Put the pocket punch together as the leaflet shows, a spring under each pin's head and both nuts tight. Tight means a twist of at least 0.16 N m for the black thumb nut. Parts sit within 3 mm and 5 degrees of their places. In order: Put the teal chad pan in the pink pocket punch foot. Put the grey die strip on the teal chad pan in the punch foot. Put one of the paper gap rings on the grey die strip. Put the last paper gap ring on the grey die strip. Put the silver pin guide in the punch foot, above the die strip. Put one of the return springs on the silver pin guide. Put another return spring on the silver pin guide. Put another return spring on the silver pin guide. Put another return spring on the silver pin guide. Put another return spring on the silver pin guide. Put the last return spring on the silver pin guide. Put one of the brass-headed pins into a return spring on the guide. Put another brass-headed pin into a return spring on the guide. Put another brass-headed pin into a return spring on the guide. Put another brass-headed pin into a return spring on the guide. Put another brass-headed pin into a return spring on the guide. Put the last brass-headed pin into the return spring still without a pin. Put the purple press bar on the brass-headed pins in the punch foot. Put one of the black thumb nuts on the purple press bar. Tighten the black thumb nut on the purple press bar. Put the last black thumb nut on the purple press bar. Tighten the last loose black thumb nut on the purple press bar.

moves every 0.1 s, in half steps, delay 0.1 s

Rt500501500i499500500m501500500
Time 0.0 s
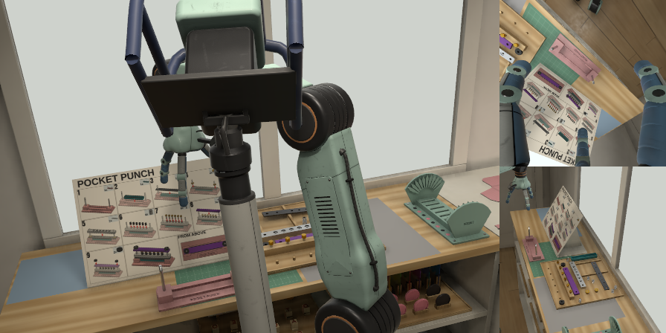C523 R458616500500600500410500456142t500418647i571541647m429541647e524564444

R508504510t500512500i490494500m510494500
R523512521500502500500
R541522539500504500500t500510499i491495499m509495499
R554530554500504500500t500507499i491495499m509495499
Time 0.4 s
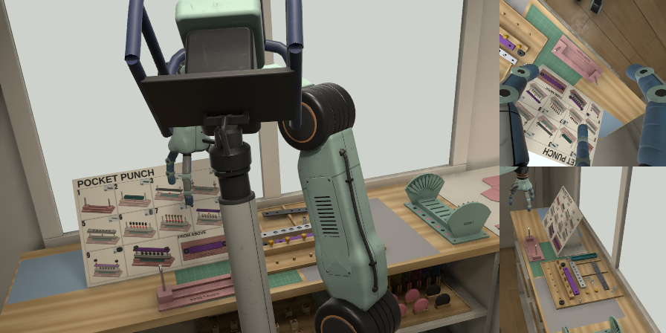C523 R462618503500600500410500457125t500429647i561535647m439535647e524564444

R562536566500504500500t500506500i490495500m510495500
R564538568502504500500t500505500i490494500m510494500
R564538568502506500500t500506500i489494500m511494500
R562538566t500507500i490494500m510494500
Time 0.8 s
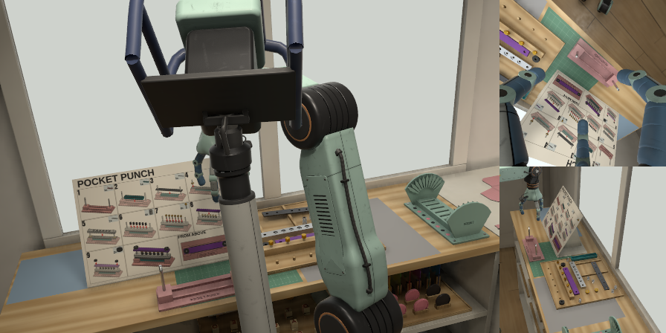C523 R476626517499600500408499460102t500437647i550529647m450529647e525564445

R562538570502504498500t500508500i490494500m510494500
R560538572502506498500t500509500i490494500m510494500
R554540576502506498500t500509500i490494500m510494500
R544542579500504498500t500509500i490494500m510494500
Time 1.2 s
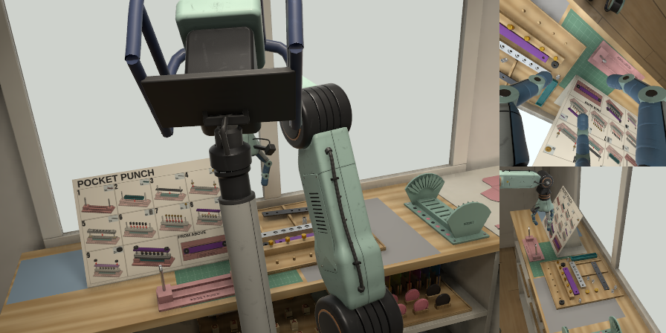C523 R489635533499600500407499464076t500448646i537522647m463522647e525566452

R533544587502504500500t500511500i490494500m510494500
R521546595502506500500t500512500i489494500m511494500
R503544594t500512500i489494500m511494500
R487542592502504498500t500512500i489494500m511494500
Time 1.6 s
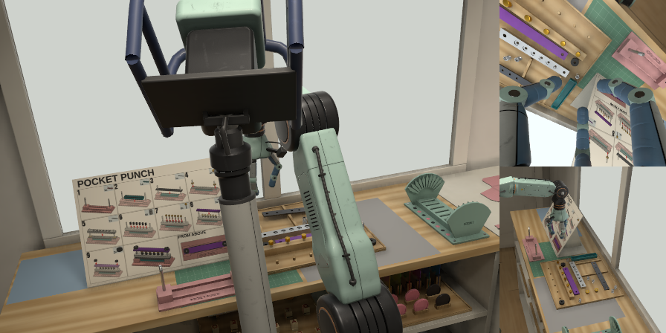C523 R496644552500600499406499467048t500461647i525515647m475514647e522573467

R479540593502506500500t500512500i491494500m509494500
R475540595502506500500t500512500i495497500m505497500
R475548591502506500500t500512500i496498500m503498500
R477562581t500503498i494496497m507496497
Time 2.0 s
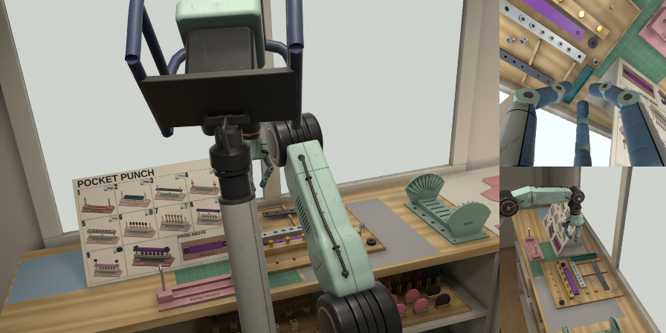C523 R492653573500600499404500471023t500477647i515509647m485509647e517589487

R484574559502504500500t500511494i482490490m518490490
R489584532502506500500t500504499i495497498m505497498
R492584514t500511497i490494494m510494494
R496574506502504502500t500515493i483491487m517491487
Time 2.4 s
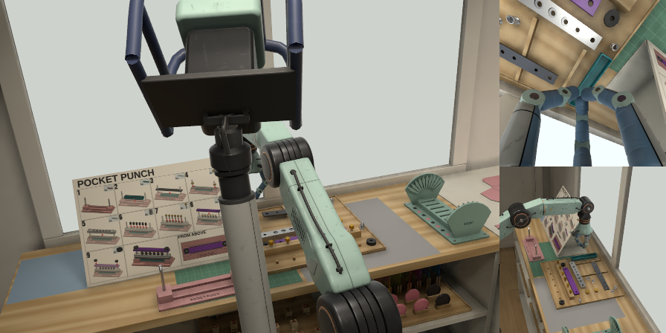C523 R489670584501600499403500474003t500486644i507503643m493503643e514607500

R498560504t500497502i503503502m497503502
R498542500t500494504i508507505m492507505
R498528498
hold
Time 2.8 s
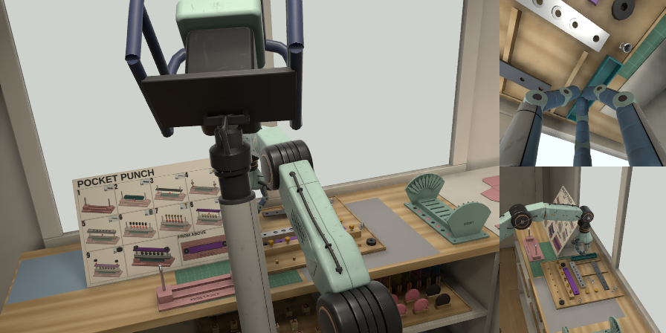C523 R489682584500600500403500475009t500485646i510506645m490506645e514609501

hold
hold
hold
R494504500
R478518503500498500500
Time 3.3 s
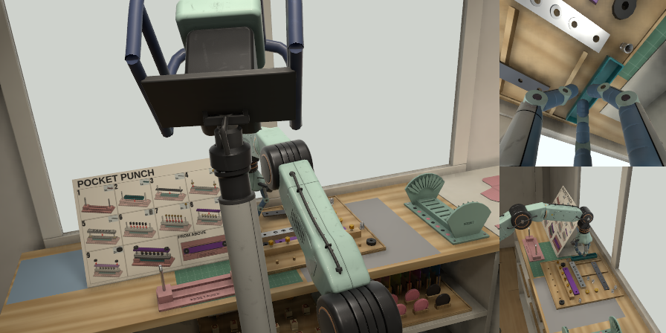C523 R489683584500600500403500475015t500484646i513508647m487508647e514609501

R468532505500496498500
R476534503
R492528500
R500522500
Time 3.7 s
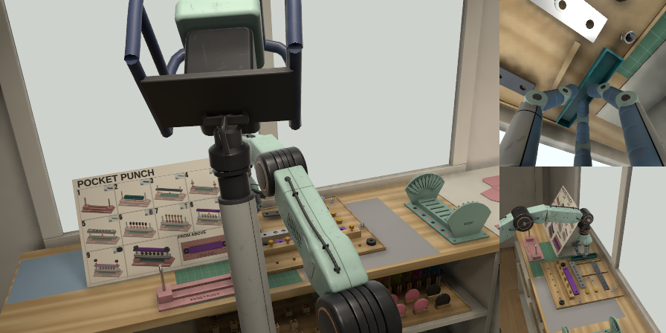C523 R484689585501600500404501474015t500484646i513508647m487508647e511614503

R502516500
hold
hold
hold
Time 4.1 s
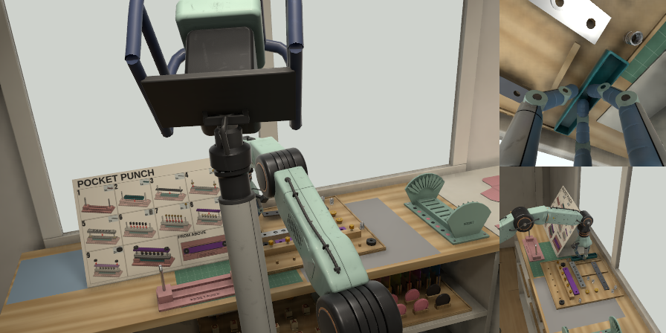C523 R484692585501600500404501474015t500484646i513508647m487508647e511614503

Rt500501500i499499500m501499500
Rt500505500i496497500m504497500
Rm505497500
Rt500505500i495497500m505497500
Rt500505500i495497500m505497500
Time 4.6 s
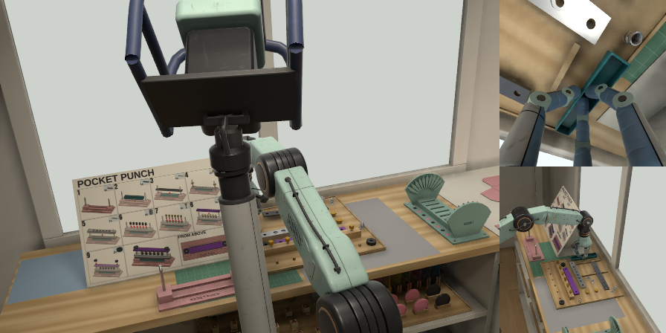C523 R484692585501600500404501474007t500488647i510506647m490506647e511614503

Rt500500499i495497500
Rt500502499i498498499m503498499
Rt500506497i494496496m506496496
Rt500511495i490494493m510493493
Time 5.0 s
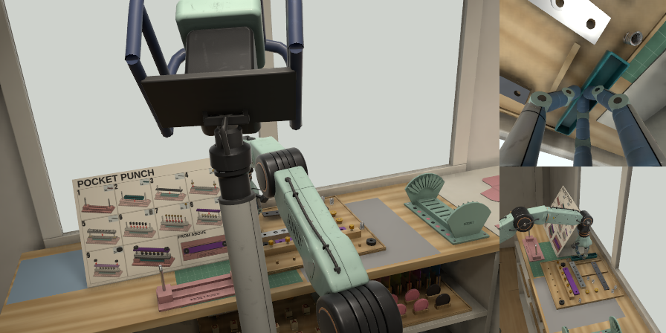C523 R484692585501600500404501474003t500488647i507505648m493505648e511614503

Rt500512494i488492492m512492492
Ri489492492m511492492
Ri490492493
Rt500510495
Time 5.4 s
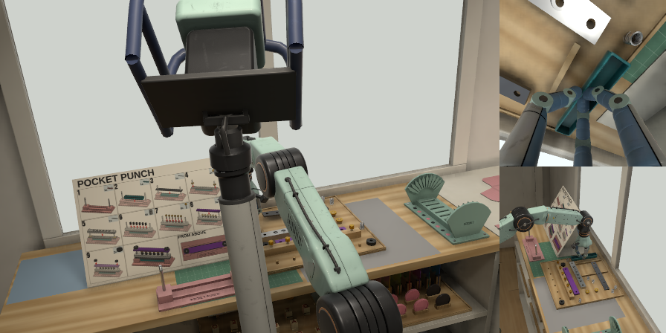C523 R484692585501600500404501474000t500490647i506504646m494504646e511614503

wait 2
R500480498
R504458494
R513444472
R524444443i491492493m510492493
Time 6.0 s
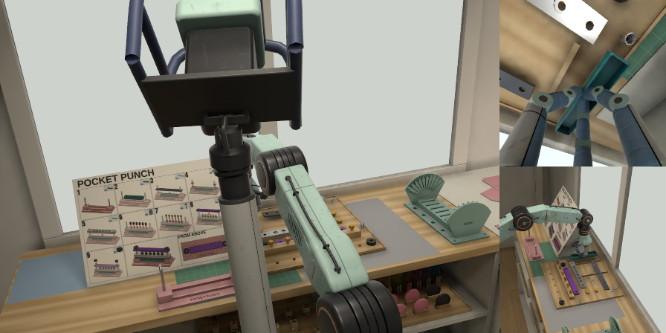C523 R484687584501600500404501474000t500490647i506504646m494504646e511612502

R530452423
R531466415
R537472413498500500500
R541476409
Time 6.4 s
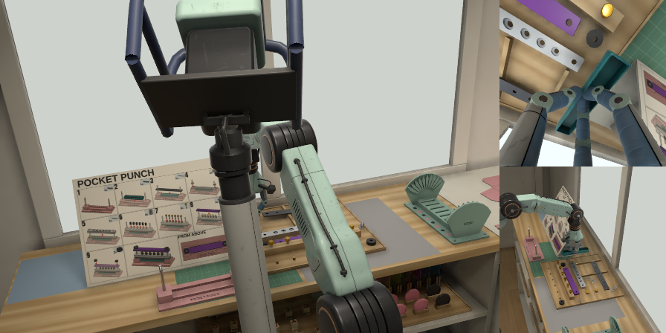C523 R490677569500600501404501474000t500490647i506504646m494504646e515591488

R537476405498496500500i491491494m509491493
R529476407498490500500
R515478411496468498500
R499478418494446498500
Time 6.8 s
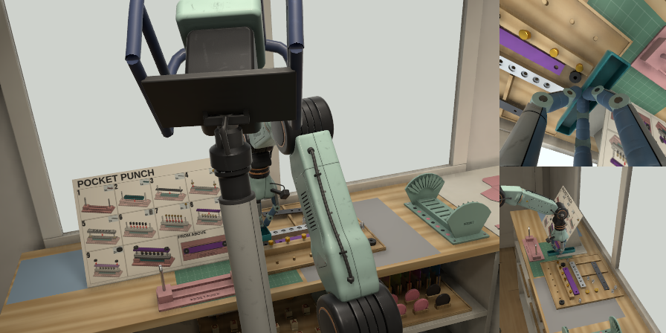C523 R498672548500600501405500470000t500490647i506504646m494504646e521576471

R478478425494436500500
R462478431494436500500
R446478444494436500500
R434480452494434500500
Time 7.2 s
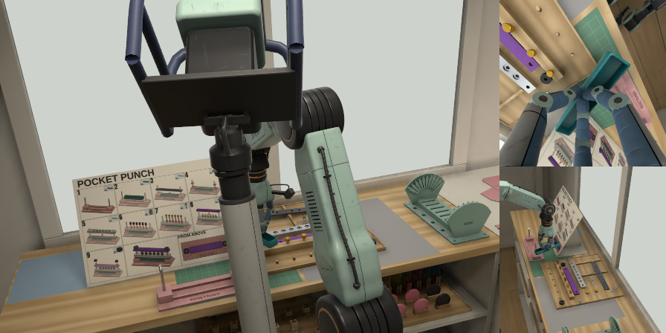C523 R494667531501600498426499432000t500490647i506504646m494504646e523569459

R429482458494434502500
R425480460494436502500
R425482460494436504500
R429486460494438504500
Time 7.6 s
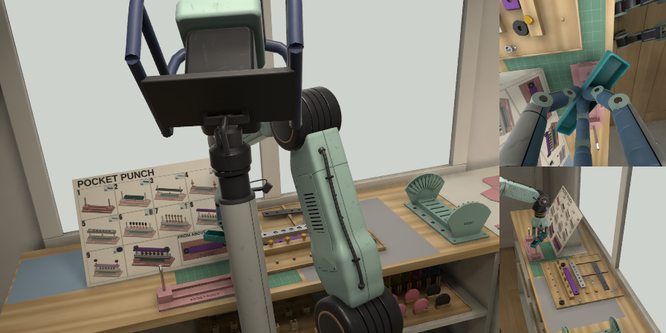C523 R479663521502600495468496405000t500490647i506504646m494504646e520568456

R435492464494444504500
R443500470494452504500t500511494i492491493m508491493
R459512479496460504500
R478520489498470504500
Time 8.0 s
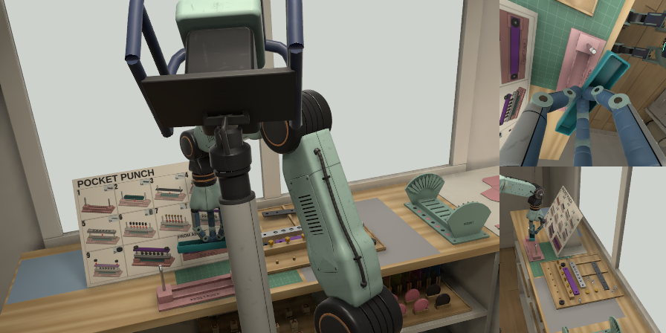C523 R464661513503600492511492401000t500490647i506504646m494503646e516570456

R492514494498484502500
R498504498i493491494m508491494
hold
hold
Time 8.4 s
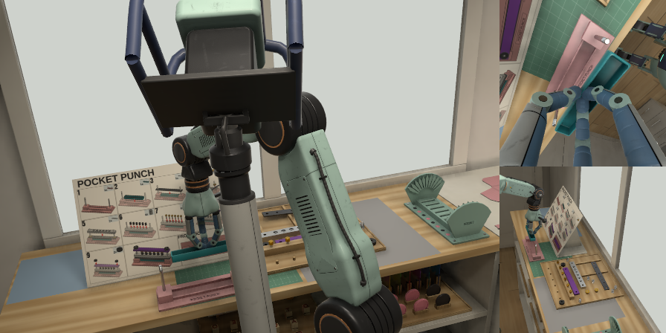C523 R461664512502600491525491404000t500490647i506504646m494503646e514570457

R498502502t500511495i489494493m512494493
R486510508506498506500
R476524515512498510500
R484546510
R494566504
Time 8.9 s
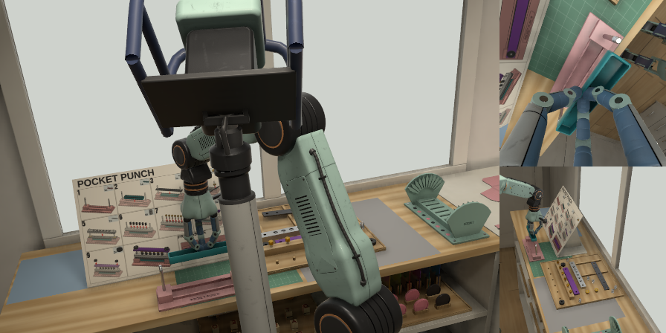C523 R458666514499600496526496404000t500490647i506505646m494505646e513571457

R500576502
R500574500
R500550500
R502528498
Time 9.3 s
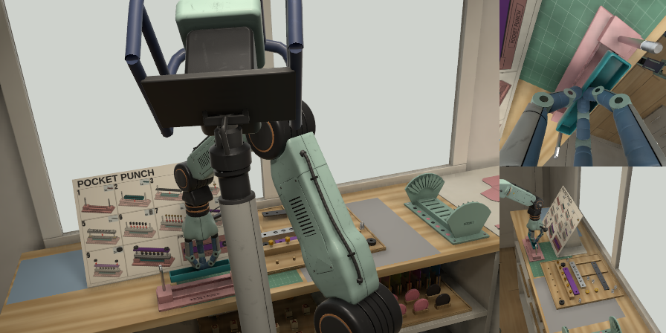C523 R457682514498600496526497403000t500490647i506505646m494505646e509574462

R502514500
R500510500
R500508500
R500508500
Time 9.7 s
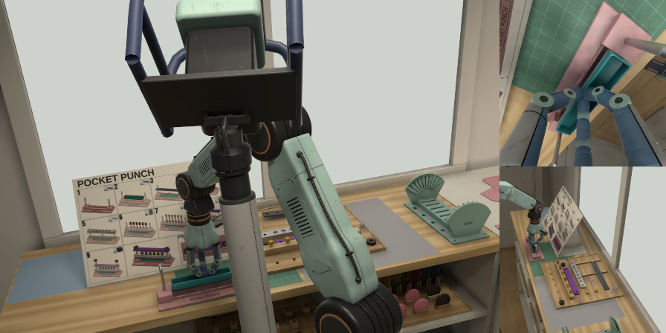C523 R457686514498600496526497403000t500490647i506505646m494505646e508575464

hold
hold
hold
R500506498502498500500
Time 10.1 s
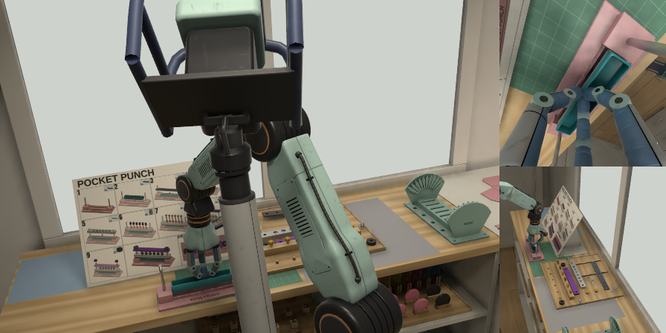C523 R457688514498600497526497403000t500490647i506505646m494505646e507576464

R500516498504498502500
R500520498504498502500
R500516500
R500510500
